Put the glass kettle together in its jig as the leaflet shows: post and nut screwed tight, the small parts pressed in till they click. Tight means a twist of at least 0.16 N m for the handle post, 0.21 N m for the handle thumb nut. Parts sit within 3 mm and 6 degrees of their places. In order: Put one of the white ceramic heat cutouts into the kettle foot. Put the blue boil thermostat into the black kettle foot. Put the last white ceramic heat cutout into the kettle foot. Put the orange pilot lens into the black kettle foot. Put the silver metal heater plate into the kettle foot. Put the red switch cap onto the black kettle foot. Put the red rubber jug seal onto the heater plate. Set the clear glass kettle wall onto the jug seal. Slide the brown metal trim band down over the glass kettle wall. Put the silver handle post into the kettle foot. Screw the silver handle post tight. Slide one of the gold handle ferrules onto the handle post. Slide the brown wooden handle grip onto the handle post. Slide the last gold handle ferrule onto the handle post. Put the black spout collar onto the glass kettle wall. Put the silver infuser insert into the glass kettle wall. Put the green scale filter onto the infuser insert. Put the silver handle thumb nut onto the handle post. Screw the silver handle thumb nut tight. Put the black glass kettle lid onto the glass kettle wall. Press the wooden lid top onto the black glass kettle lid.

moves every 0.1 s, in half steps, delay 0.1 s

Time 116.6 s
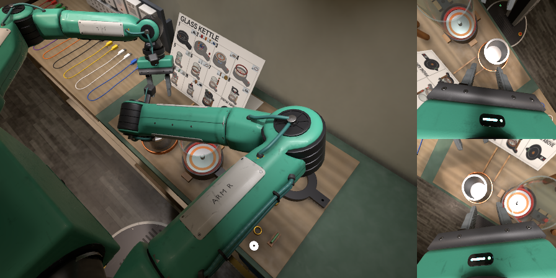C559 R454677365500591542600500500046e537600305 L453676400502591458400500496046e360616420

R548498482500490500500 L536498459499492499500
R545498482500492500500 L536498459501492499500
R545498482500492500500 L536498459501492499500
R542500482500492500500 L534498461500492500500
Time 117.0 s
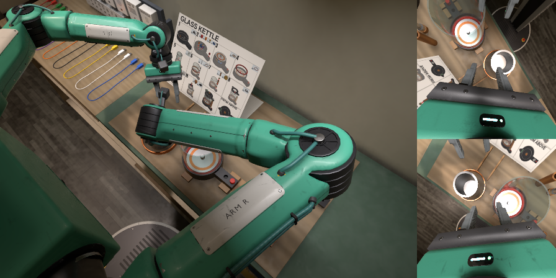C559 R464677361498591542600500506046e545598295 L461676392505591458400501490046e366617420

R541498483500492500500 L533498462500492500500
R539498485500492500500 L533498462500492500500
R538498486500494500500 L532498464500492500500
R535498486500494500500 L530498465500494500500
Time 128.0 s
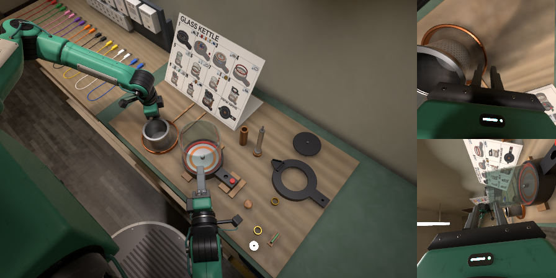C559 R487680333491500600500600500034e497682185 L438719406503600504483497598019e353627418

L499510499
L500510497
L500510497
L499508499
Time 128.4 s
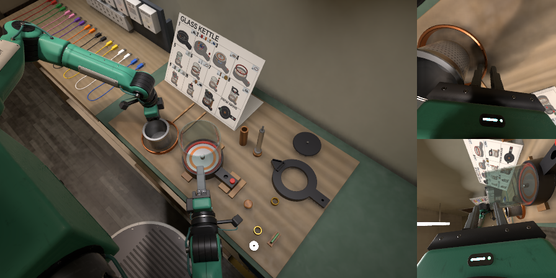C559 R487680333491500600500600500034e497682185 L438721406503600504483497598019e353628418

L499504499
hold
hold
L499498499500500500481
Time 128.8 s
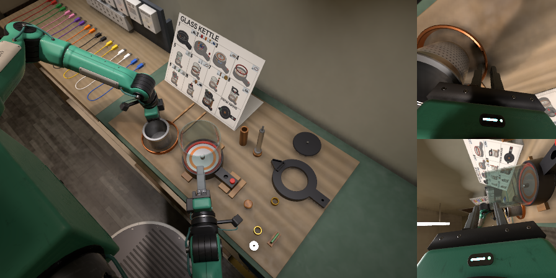C559 R487680333491500600500600500034e497682185 L438722406503600504483497598019e353629418

L500498497
hold
hold
hold
hold
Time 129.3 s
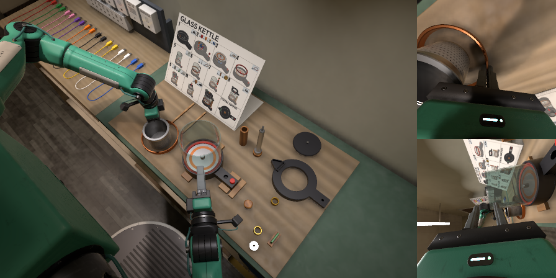C559 R487680333491500600500600500034e497682185 L438722406502600504483497598003e353629418

L498496496
L498492496
L498486496499500501500
L500482494496500502500
L500476494494500503500
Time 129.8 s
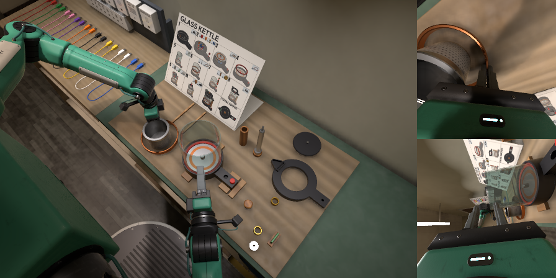C559 R487680333491500600500600500034e497682185 L438721406502600503483497598003e353628418

L500470494494500503500
L498460496496500502500
L498454496
L500450497
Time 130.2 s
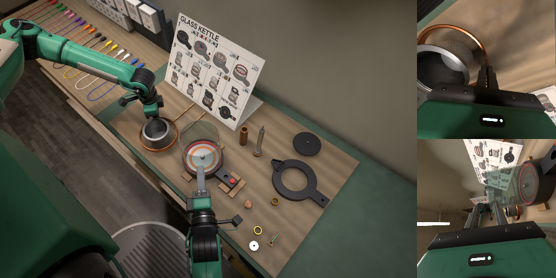C559 R487680333491500600500600500034e497682185 L438714405500600500483500599003e352625418

L500450497
L500446497
L501446496e499472504
L510442493
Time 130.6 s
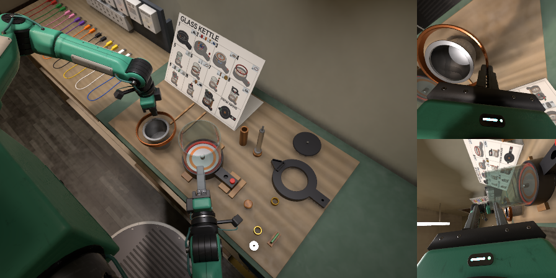C559 R487680333491500600500600500034e497682185 L438703405501600500483500599003e350620419

R499498499 L518438490
L529434484
L538432481
L540430480
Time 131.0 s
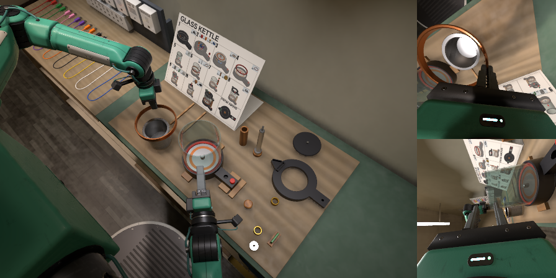C559 R487680333491500600500600500034e497682185 L443690402500600500483500599003e355615420

L542432482
L547440476
L550454470e558478503
Re499500501 L557470463
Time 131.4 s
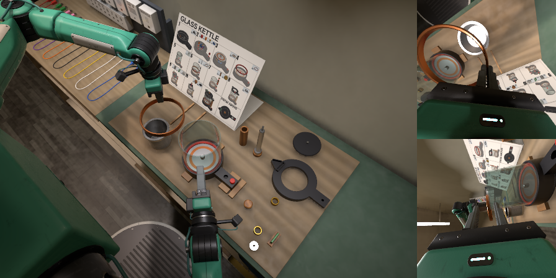C559 R487680333491500600500600500034e497682185 L453677398500600500483500599003e365610421

L565486457
L567496453
L569494453
L567496453
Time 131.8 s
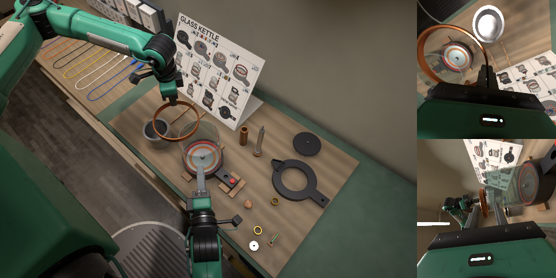C559 R487680333491500600500600500034e496682185 L467675389500600500483500598003e382610420

L564498456e576498484
L553502465499500499500
L540506472
L519512482
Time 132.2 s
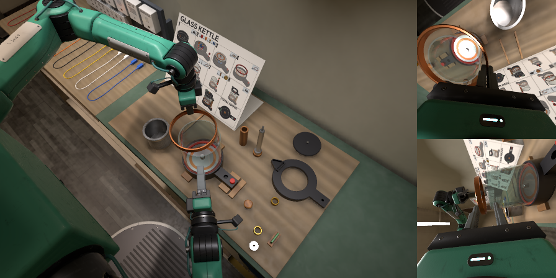C559 R487680333491500600500600500034e496681185 L480675381500600500483500598003e395611416

L507512493
L500510497
L499506499
hold
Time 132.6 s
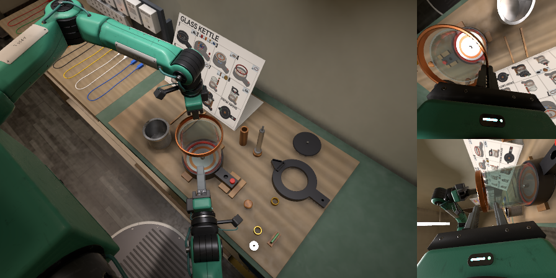C559 R487680333491500600500600500034e497681185 L482678379500600499483501598003e397612416

hold
hold
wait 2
L494498500
hold
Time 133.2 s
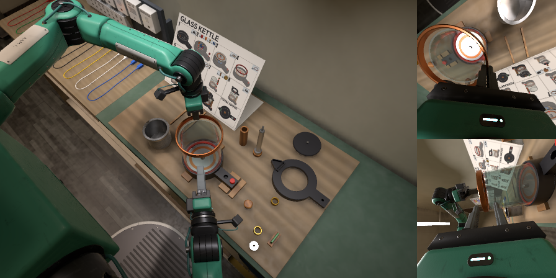C559 R487680333491500600500600500034e497681185 L482678379500600500483501599003e397612416

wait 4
L497498500
L496500502
L494502503
hold
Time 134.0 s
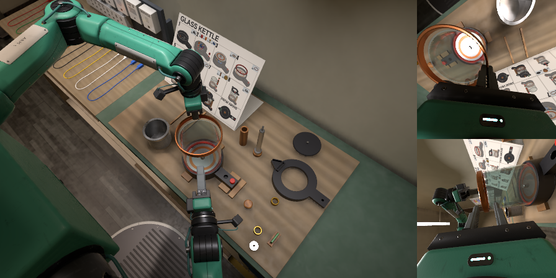C559 R487680333491500600500600500034e497681185 L482678380500600500483501599003e396612416

L497500500
L497502500
L497502500
L497502500
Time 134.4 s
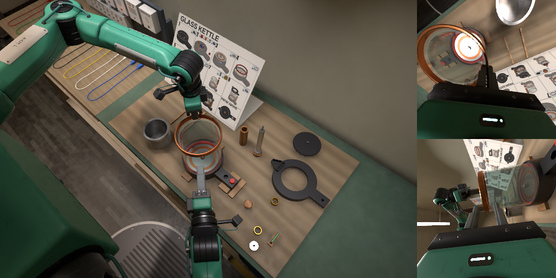C559 R487680333491500600500600500034e497681185 L481679380500600500483501599003e396613416

L497502500
L497502500
L499502499
L499504499
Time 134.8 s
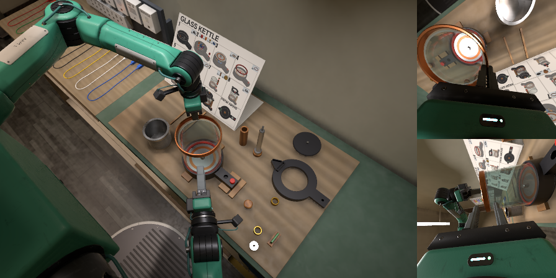C559 R487680333491500600500600500034e497681185 L481680380500600500483501599003e396613416

hold
L496502499
L497502500
L497504500
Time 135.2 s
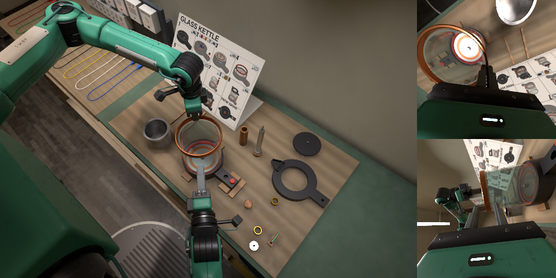C559 R487680333491500600500600500034e497681185 L481681380501600499483501598003e396614416

hold
L497502500
hold
hold
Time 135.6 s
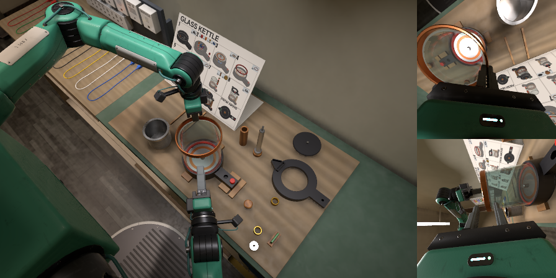C559 R487680333491500600500600500034e497681185 L481682380501600499483501598003e396614416

hold
hold
L499498499
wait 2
L500498500
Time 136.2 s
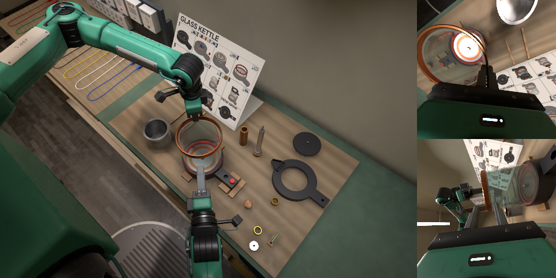C559 R487680333491500600500600500034e497681185 L481682380500600499483501598003e396614416

hold
hold
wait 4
R497500500
R497500503
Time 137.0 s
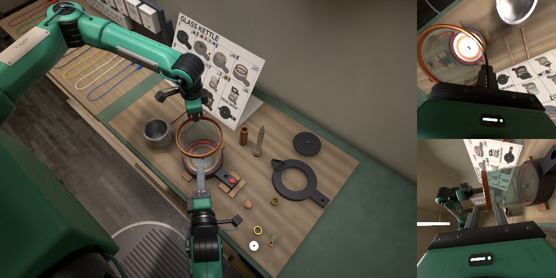C559 R487680333491500600500600500034e497681185 L482682380500600499483501599003e396614416

R497500506500500500503e499514510
R497500509e499516513
R497498511500500500497e498514514
R497498511500500500494e499508516
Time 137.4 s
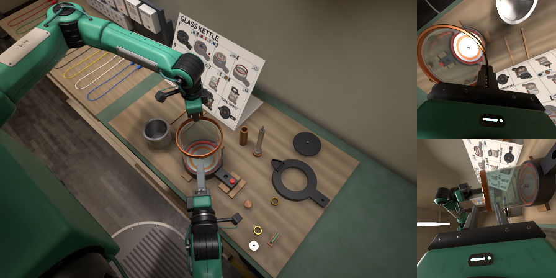C559 R487680335491500600500600500032e496684187 L482682380500600500483501599003e396615416

R497500511e499508516 L497498497
R497500511e499510516
R497500511e499510516
R497500511e500510514
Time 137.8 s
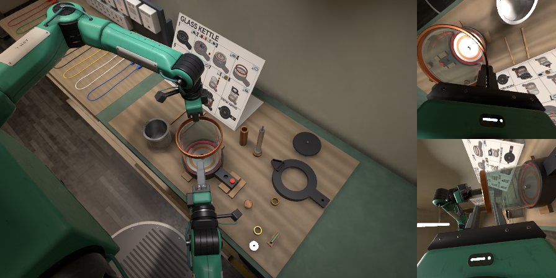C559 R487681338491500600500600500031e495686190 L482682380500600500483501598003e396614416

R499498510e499510513
R497500509500500500503e498510514
R496500510e498510514
R497500511500500500497e499510516
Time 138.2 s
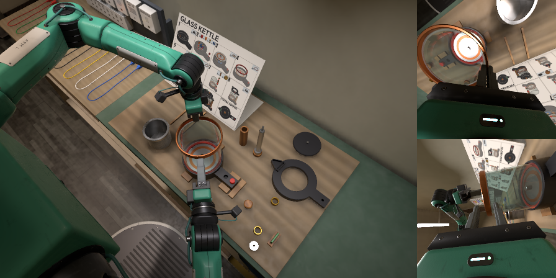C559 R486681340491500600500600500034e494688192 L482682380500600500483501599003e396614416

R497500511500500500494e499508516
R499500510e498508514
R497500509e498508514
R497500509e496508513
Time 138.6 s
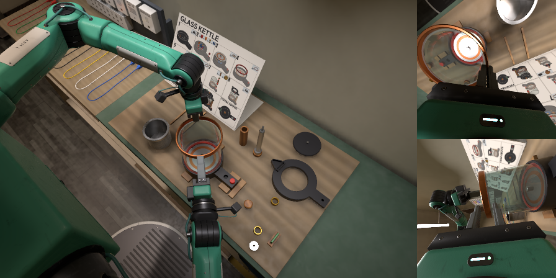C559 R486681343491500600500600500028e494689195 L482682380500600500483501599003e396614416

R497500509e496508513
Re496506510
R499498501
hold
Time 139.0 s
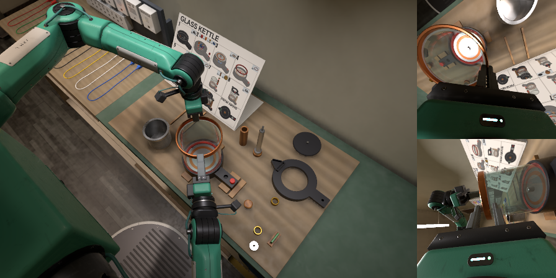C559 R486681344491500600500600500028e492691196 L482682380500600499483501599003e396614416

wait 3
R497498500
R497496503
hold
hold
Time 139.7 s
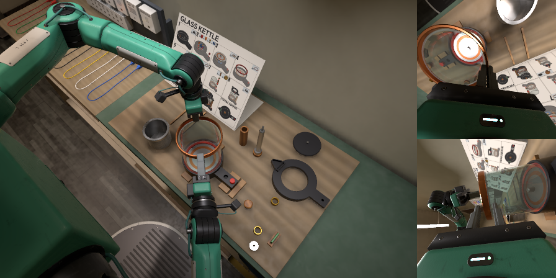C559 R486681345491500600500600500028e492691197 L482682380500600500483501599003e396614416

R497498500
hold
R497498500
hold
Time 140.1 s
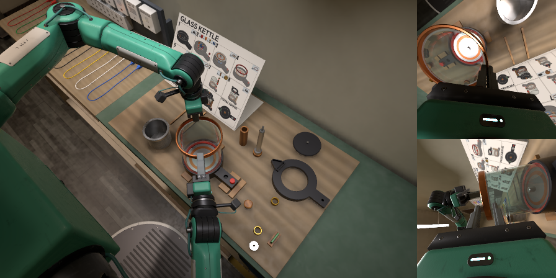C559 R486681345491500600500600500028e492691197 L482682380500600500483501599003e396614416

hold
hold
hold
R497498500
hold
hold
R497498500500500500472
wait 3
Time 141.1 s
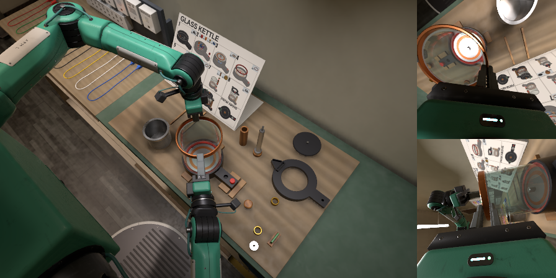C559 R486681345491500600500600500015e492691197 L482682380500600499483501599003e396614416

hold
hold
L499498499500500500515
L499498499500500500511
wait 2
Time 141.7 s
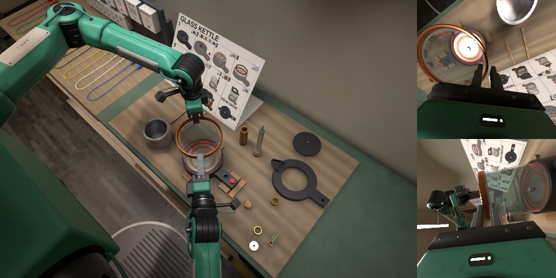C559 R486681345491500600500600500015e492691197 L482682380500600499483501599014e397614416

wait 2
L499496499
L499490499
L497482500
L497478500
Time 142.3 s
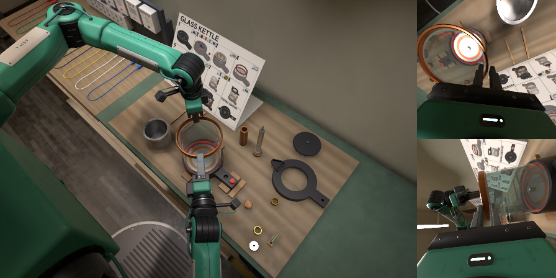C559 R486681345491500600500600500015e492691197 L482680380500600499483501599014e396614416

L503472497500502500500
L511464494500506500503
L527460489500514500500
L541458489500520500503
